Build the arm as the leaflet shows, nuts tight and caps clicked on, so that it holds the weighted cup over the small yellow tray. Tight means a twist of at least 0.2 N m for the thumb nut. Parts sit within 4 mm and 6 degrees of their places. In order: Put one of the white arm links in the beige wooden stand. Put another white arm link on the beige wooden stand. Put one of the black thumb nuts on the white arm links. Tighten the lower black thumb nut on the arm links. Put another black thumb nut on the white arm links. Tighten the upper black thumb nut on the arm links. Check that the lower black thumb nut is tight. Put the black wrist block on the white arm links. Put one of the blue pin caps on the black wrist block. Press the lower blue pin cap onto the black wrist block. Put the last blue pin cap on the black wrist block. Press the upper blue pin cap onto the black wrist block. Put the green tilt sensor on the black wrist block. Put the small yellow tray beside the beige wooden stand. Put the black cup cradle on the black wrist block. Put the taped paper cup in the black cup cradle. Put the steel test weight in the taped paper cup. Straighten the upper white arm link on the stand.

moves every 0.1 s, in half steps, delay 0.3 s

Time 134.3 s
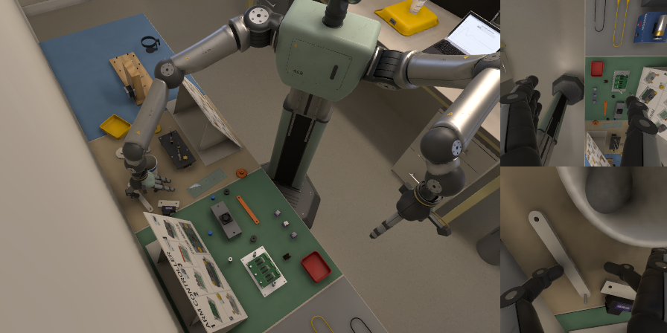C558 R423821413500600500592500539056t500463634i523599632m500536636r477603629e450710471 L619709344500600500413500450126t500576645i523426647m500426647r477426647e659632409

R489500504500502500500t500505495m500493495
R481500505499504502500m500495495
R476500504499504502500m500496498
R475500506500504500500m500497499
R478500506500504500500t500501500m500496500
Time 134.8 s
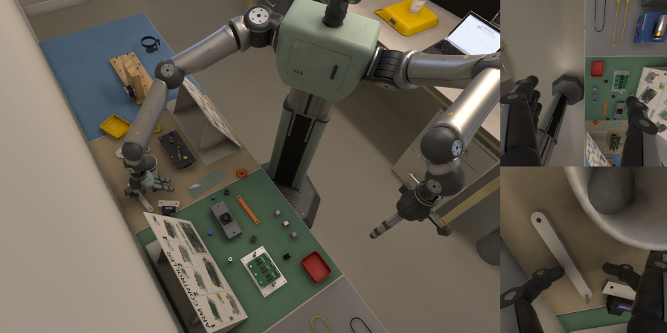C558 R422821413500600500592500538050t500465631i523599633m500533632r477603629e450710470 L619709344500600500413500450126t500576645i523426647m500426647r477426647e659632409

R481500505t500502500
R488504506t500503500
R495508504m500499500
R499512504t500504500i500503497m500497499
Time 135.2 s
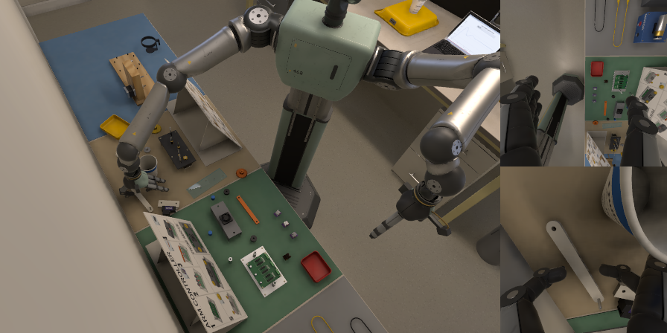C558 R416822413500600500594500535043t500468629i523598633m500528630r477603629e453712468 L619709344500600500413500450126t500576645i523426647m500426647r477426647e659632409

R503510502t500502500i500504496m500499500
Rm500498500
Rt500501500i500506494m500501500
Rm500501500
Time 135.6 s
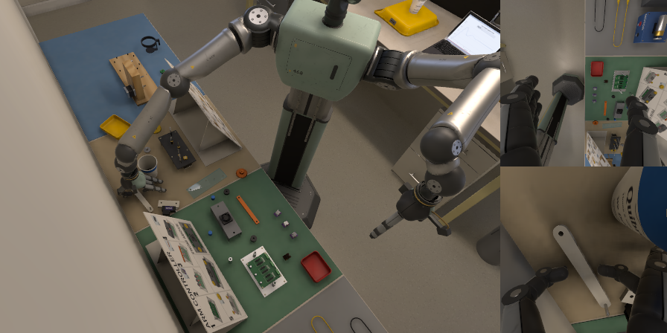C558 R414824414500600500594500535038t500470629i523598633m500526630r477603629e456714465 L619709344500600500413500450126t500576645i523426647m500426647r477426647e659632409

Ri500504496
Ri500504496
hold
R505498504i500504496
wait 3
R505498506500502500500i500504496
R505500506
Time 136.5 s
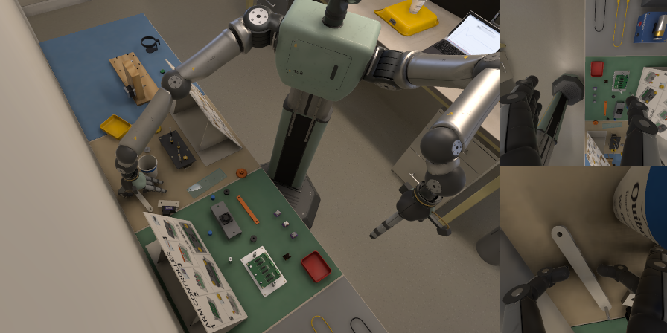C558 R414825414500600500594500535036t500472629i523598633m500526630r477603629e456715464 L619709344500600500413500450126t500576645i523426647m500426647r477426647e659632409

R506502505
R505504504
R505504504i500506495
R505504504
R503506502i500505495
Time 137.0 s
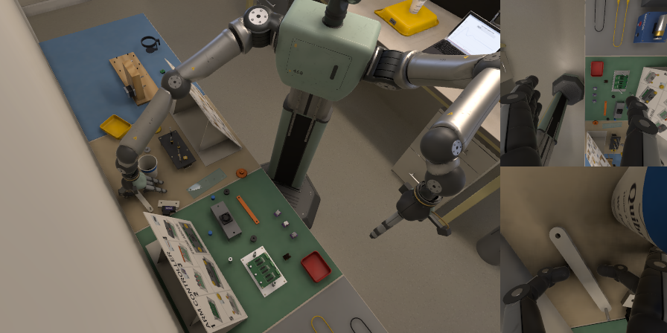C558 R414825414500600500594500534036t500472629i523598633m500526630r477603629e456715465 L619709344500600500413500450126t500576645i523426647m500426647r477426647e659632409

R502508504i500505495
R504496505i500502498
Rt500500501i500499501m500500502
R500498503i500502498
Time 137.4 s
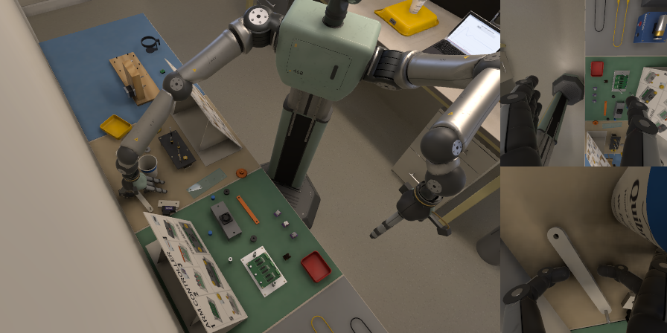C558 R414826414500600500594500534036t500472628i523602630m500526629r477603629e457716463 L619709344500600500413500450126t500576645i523426647m500426647r477426647e659632409

Ri500501499m500500501
hold
hold
Rt500502500m500498500
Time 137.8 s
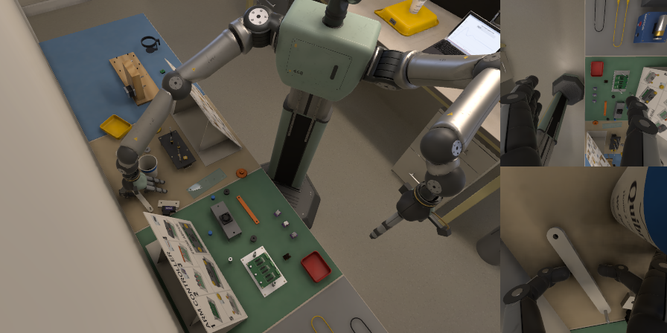C558 R415826414500600500594500534036t500472629i523602630m500526630r477603629e457716464 L619709344500600500413500450126t500576645i523426647m500426647r477426647e659632409

Rt500505500m500495500
hold
Rm500495500
Rt500503500m500496500
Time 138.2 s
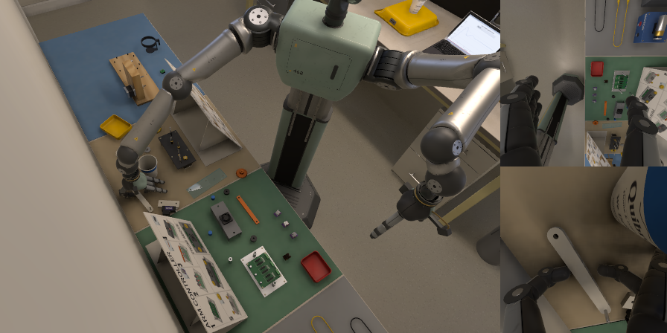C558 R415826414500600500594500534036t500472629i523601630m500526630r477603629e457716464 L619709344500600500413500450126t500576645i523426647m500426647r477426647e659632409

Rm500496500
Rt500503500m500496501
Rt500503500m500496501
Rt500504500m500495500
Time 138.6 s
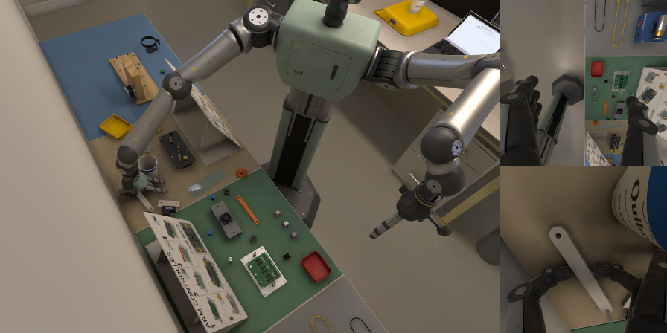C558 R414826414500600500594500534026t500477629i523602630m500520630r477603629e457716464 L619709344500600500413500450126t500576645i523426647m500426647r477426647e659632409

Rt500504500m500495500
R502498504t500503498i500500499m500494497
Rt500508495i500498502m500486492r500497503
Rt500513492i500495504m500480486r500493506
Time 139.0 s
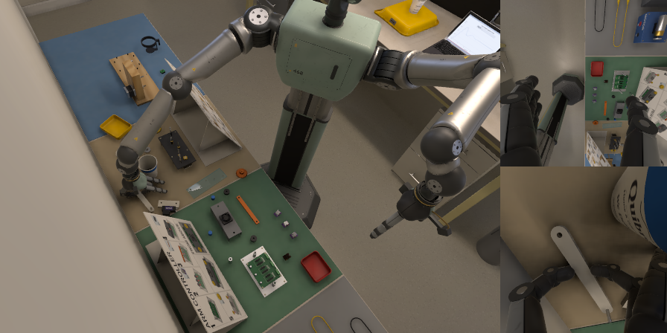C558 R415826414500600500594500534020t500479629i523601630m500517631r477603629e457716464 L619709344500600500413499450126t500576645i523426647m500426647r477426647e659632409

Ri500493506m500481488r500492506
Rt500514493i500492506m500480488r500493506
Ri500494505r500494505
Rt500514493i500493505m500479488r500494505
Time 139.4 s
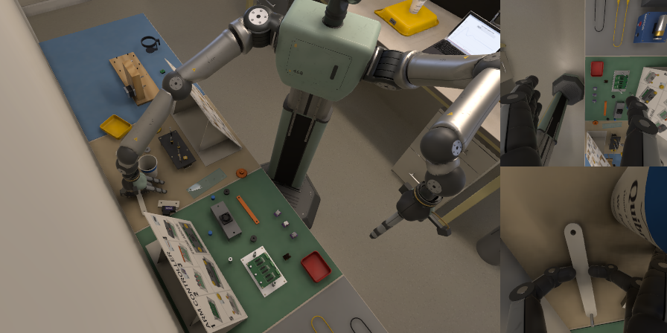C558 R415826414500600500594500534015t500481628i523600632m500514629r477600631e457716464 L619709344500600500413500450126t500576645i523426647m500426647r477426647e659632409

Rr500493505
Ri500493505m500479487r500492506
R499496502
R503480500
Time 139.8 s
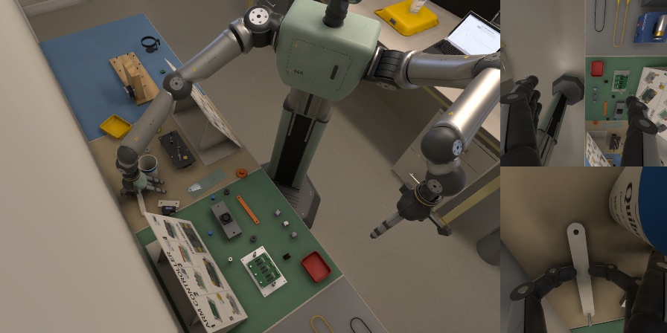C558 R415826414501600500594499534014t500482629i523597634m500514630r477597634e457716464 L619709344500600500413499450126t500576645i523426647m500426647r477426647e659632409

R508464496i500493505m500479486r500493505
R515454494i500493504
R523450493i500493504
R533446487495502496500
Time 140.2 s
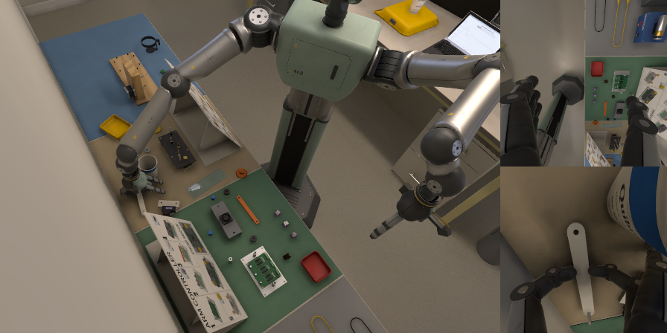C558 R415823414500600500594500534014t500481629i523592638m500513630r477591638e455714465 L619709344500600500413500450126t500576645i523426647m500426647r477426647e659632409

R543446483489504489500i500494503
R553458480477508477500
R559470480466512466500
R563468480455516453500i500496502
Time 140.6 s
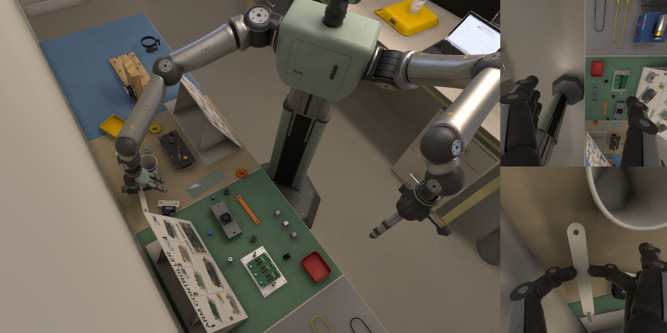C558 R420813411502600497594499533014t500481629i523585642m500513630r477589640e449707472 L619709344500600500413500450126t500576645i523426647m500426647r477426647e659632409

R561458486448520443500
R548442497445524437500
R528426509447524434500
R501412528451524432500
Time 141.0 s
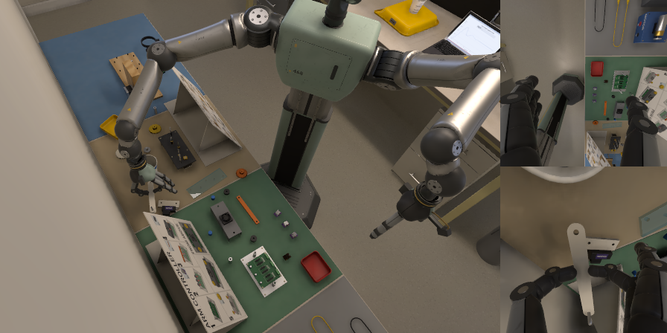C558 R432806406522594475595485527014t500482629i523580644m500513630r477589640e442706488 L619709344500600500413500450126t500576645i523426647m500426647r477426647e659632409

R478404549457524434500
R456406564467522442500
R445414571474518452500
R437422578481516460500
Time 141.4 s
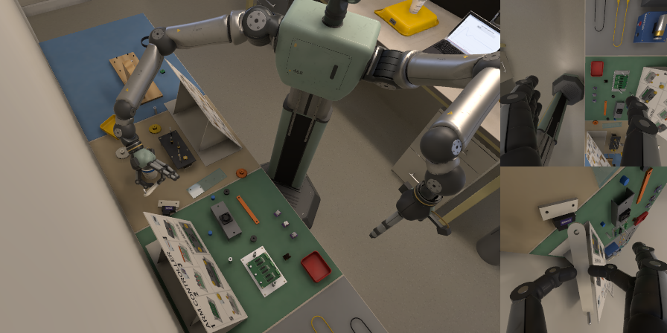C558 R438788407553554435581446522014t500482629i523578645m500513630r477589640e439710511 L619709344500600500413500450126t500576645i523426647m500426647r477426647e659632409

R436428580484516468500e507488556
R439438576488516476500e507488543
R443444574493514480500
R444452576493514482500
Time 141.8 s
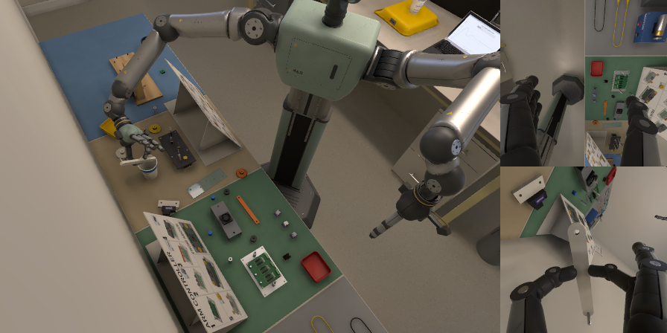C558 R426769422556524421563426522014t500482629i523578645m500513630r477589640e440708529 L619709344500600500413500450126t500576645i523426647m500426647r477426647e659632409

R443456577493514487500
R444456583493514490500
R442454592495518491500
R440454600495520494500
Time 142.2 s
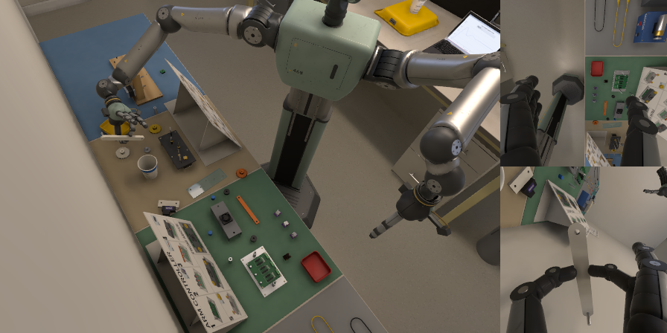C558 R414758435551514415555419520014t500482629i523578645m500513630r477589640e442705538 L619709344500600500413500450126t500576645i523426647m500426647r477426647e659632408

R441454606494522495500
R447458611492522497500
R452462615490524500500
R457466618489528501500
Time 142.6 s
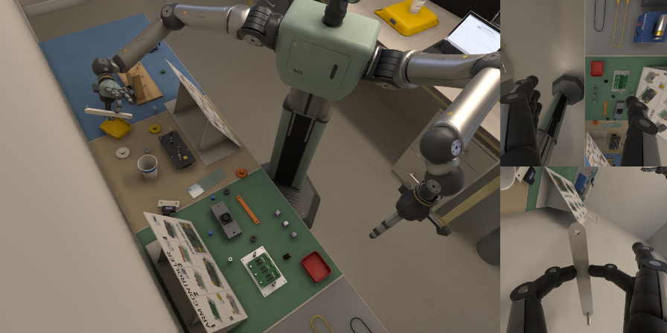C558 R399747456538507408552416515014t500482629i523578645m500513630r477589640e444707544 L619709344500600500413500450126t500576645i523426647m500426647r477426647e659632408

R466472623488530503500
R475476624488530503500
R485484627485530503500
R496490630482532504500e555528560
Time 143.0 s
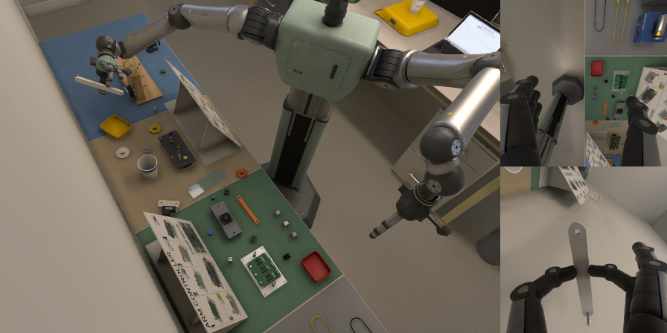C558 R389739476523502403554417511014t500482629i523578645m500513630r477589640e450712553 L619709344500600500413500450126t500576645i523426647m500426647r477426647e659632408

R506500630480536503500e566522568
R516510626482536501500e574522567
R524524622482536497500e578526560
R531536617482536494500e584532552
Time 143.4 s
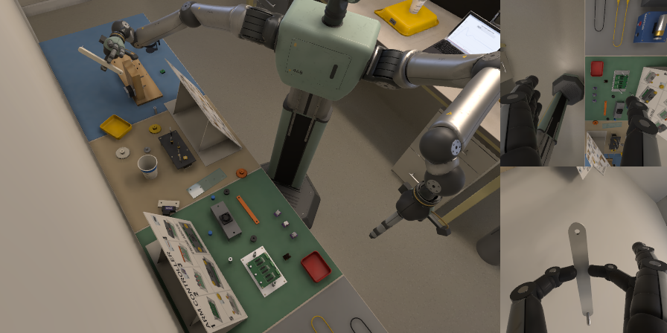C558 R384735506497490401559419506014t500482629i523578645m500513630r477589640e459717564 L619709344500600500413500450126t500576645i523426647m500426647r477426647e659632408

R536550611483536489500e585536543
R537562599487534487500
R538576592489536484500
R535582582492536481500
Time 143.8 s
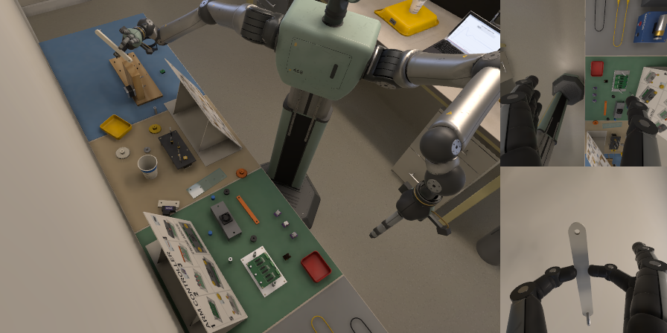C558 R389742532470478407557418501014t500482629i523578645m500513630r477589640e476722578 L619709344500600500413500450126t500576645i523426647m500426647r477426647e659632408

R533588576494534478500
R529590568498532476500
R525592560501530476500
R523596556502532474500
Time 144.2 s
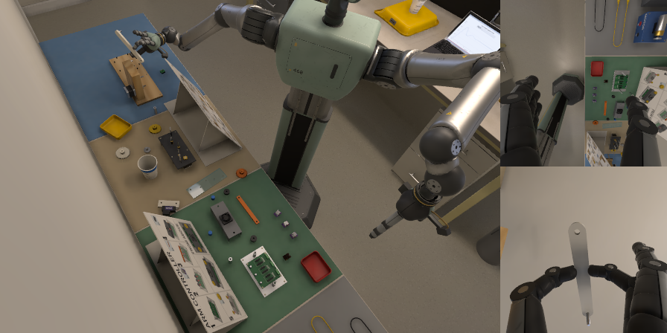C558 R395759551444477420545411494014t500482629i523578645m500513630r477589640e492728583 L619709344500600500413500450126t500576645i523426647m500426647r477426647e658632408

R520602553505534474500
R508588539506528476500
R485550509504516485500
R476516492
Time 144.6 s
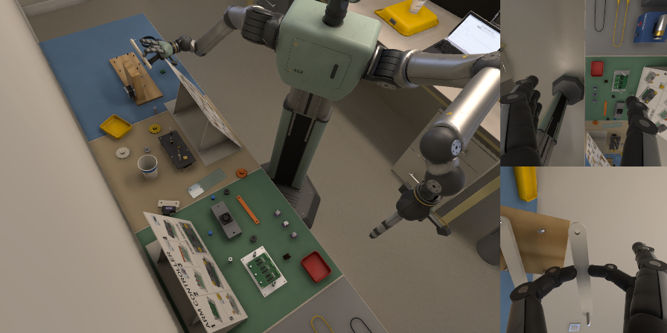C558 R400780564424490436525404485014t500482629i523578645m500513630r477589640e501731585 L619709344500600500413500450126t500576645i523426647m500426647r477426647e658632408

R485504491501502498500
hold
hold
hold
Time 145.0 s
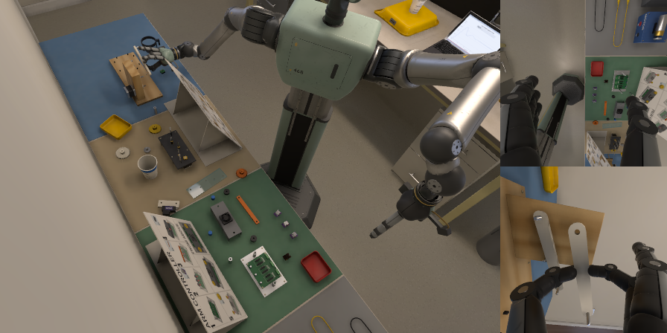C558 R397790566417498444515403481014t500482629i523578645m500513630r477589640e502732585 L619709344500600500413500450126t500576645i523426647m500426647r477426647e658632408

hold
hold
R501498498
hold
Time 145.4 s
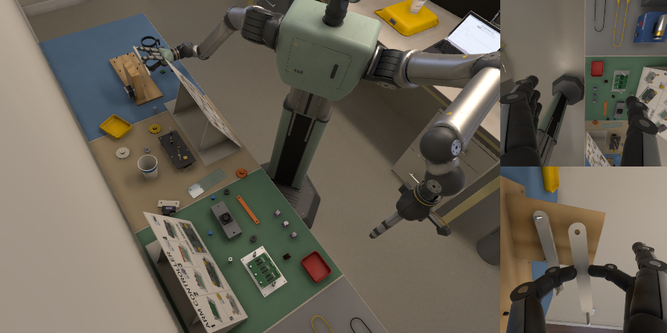C558 R397790566417499444514403481014t500482629i523578645m500513630r477589640e502732585 L619709344500600500413500450126t500576645i523426647m500426647r477426647e658632408

hold
hold
R495498496499500502500
R487498490499500504500
R484498488499500504500
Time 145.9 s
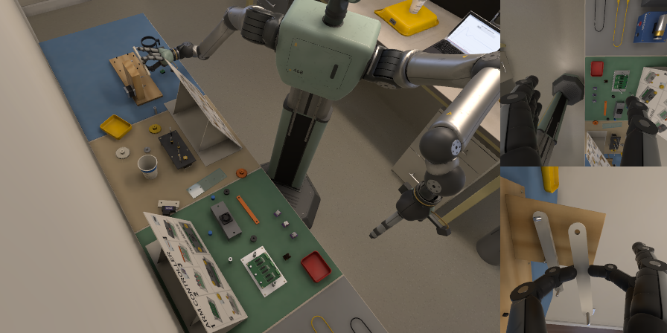C558 R397790566417499444514403481014t500482629i523578645m500513630r477589640e502732585 L619709344500600500413500450126t500576645i523426647m500426647r477426647e658632408

R487498490499500504500
R492498494
hold
hold
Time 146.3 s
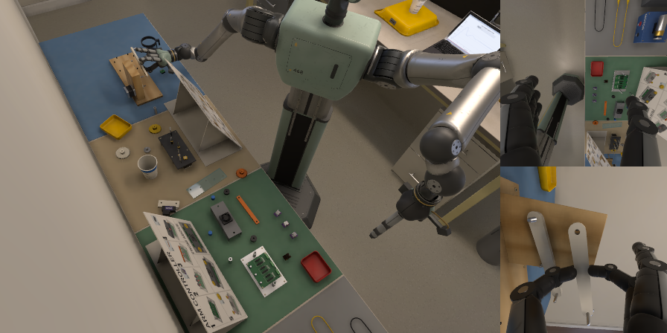C558 R394790564417497444516403481014t500482629i523578645m500513630r477589640e500734583 L619709344500600500413500450126t500576645i523426647m500426647r477426647e658632408

hold
hold
R504500501499500502500
R503500500
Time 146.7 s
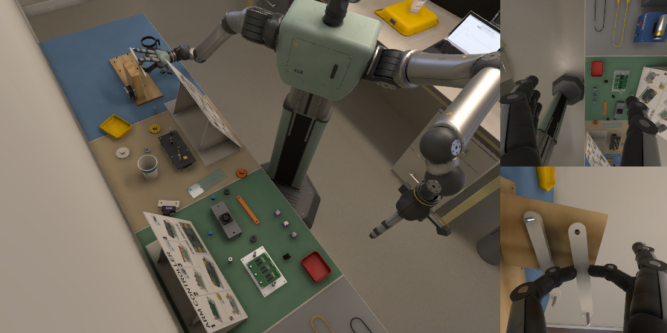C558 R393790563417496444517403481014t500482629i523578645m500513630r477589640e499735582 L619709344500600500413500450126t500576645i523426647m500426647r477426647e658632408

R500500500
R498498499
R497498498
R497498498
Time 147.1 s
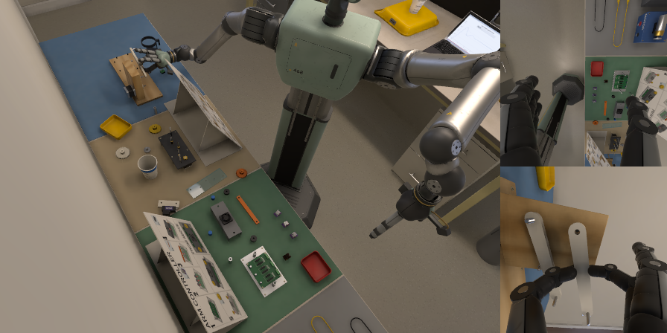C558 R393790563417495444518403482014t500482629i523578645m500513630r477589640e500736582 L619709344500600500413500450126t500576645i523426647m500426647r477426647e658632408

R495498496
R495498496
R494498495
R494498495
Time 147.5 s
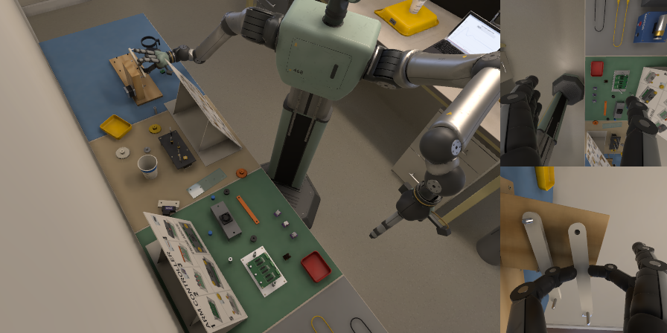C558 R392790562417495444518403482014t500482629i523578645m500513630r477589640e499736581 L619709344500600500413500450126t500576645i523426647m500426647r477426647e658632408

R495498496
R495498496
R495498496
R495498496
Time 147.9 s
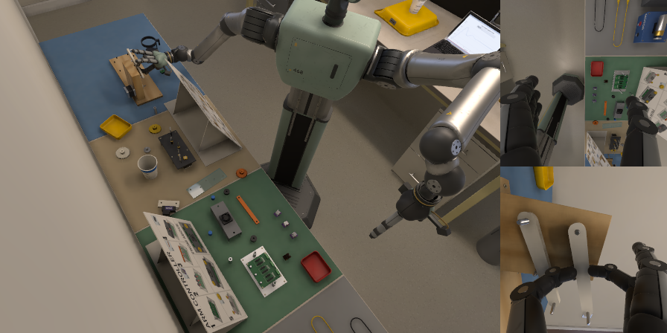C558 R390790561417495444518403482014t500482629i523578645m500513630r477589640e498736581 L619709344500600500413500450126t500576645i523426647m500426647r477426647e658632408

R495498496
R495498496
hold
R500498500
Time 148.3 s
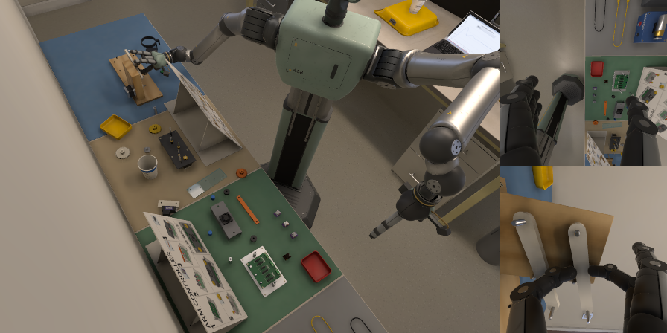C558 R389790560417495444518403482014t500482629i523578645m500513630r477589640e497736580 L619709344500600500413500450126t500576645i523426647m500426647r477426647e658632408

hold
hold
hold
R500498500
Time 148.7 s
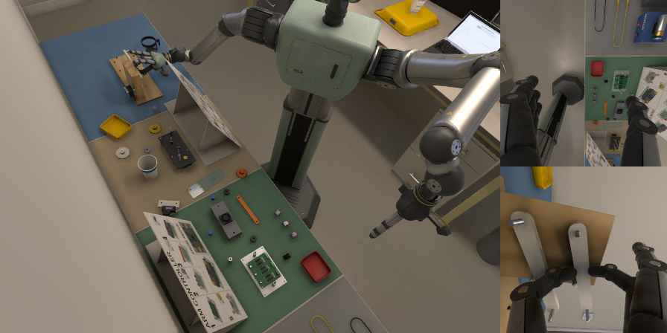C558 R388790559417495444518403482014t500482629i523578645m500513630r477589640e496737580 L619709344500600500413500450126t500576645i523426647m500426647r477426647e658632408

R497498498
R497498498
R497498498
hold
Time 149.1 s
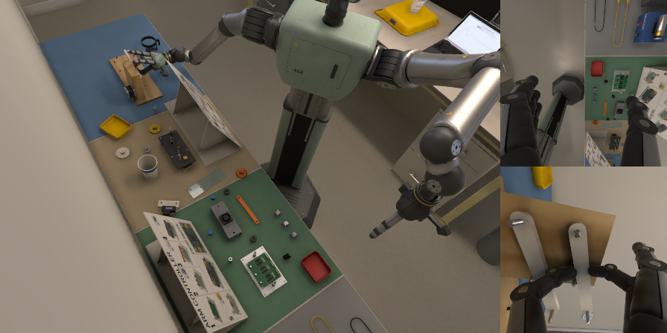C558 R388790559417495444518403482014t500482629i523578645m500513630r477589640e496737580 L619709344500600500413500450126t500576645i523426647m500426647r477426647e658632408

hold
R500496500t500507496m500488494
R502496501t500500501m500499500
Rt500499500m500501500
hold
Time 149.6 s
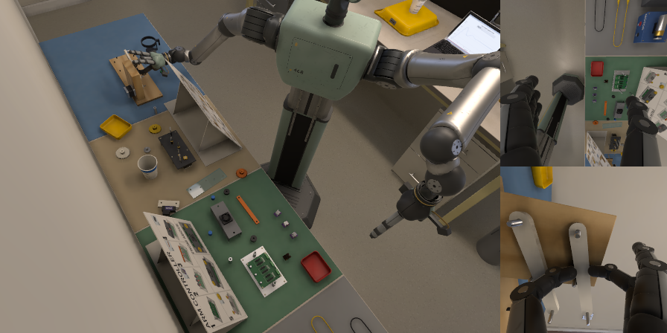C558 R388790559417495444518403482014t500482629i523578645m500513630r477589640e496737579 L619709344500600500413500450126t500576645i523426647m500426647r477426647e658632408

Rt500499500
Rt500498500m500501500
Rt500494500i500502499m500505500r500501499
Rt500493501i500513493m500508500r500507495
Rt500493501i500515491r500508494
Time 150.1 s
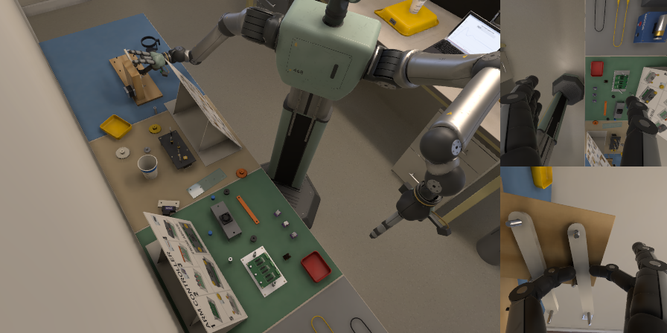C558 R388790559417495444518403482017t500480629i523578645m500515630r477589640e496737580 L619709344500600500413500450126t500576645i523426647m500426647r477426647e658632408

Ri500515491m500503500r500509493
Rt500496501i500512491r500507494
Ri500510492r500507494
hold
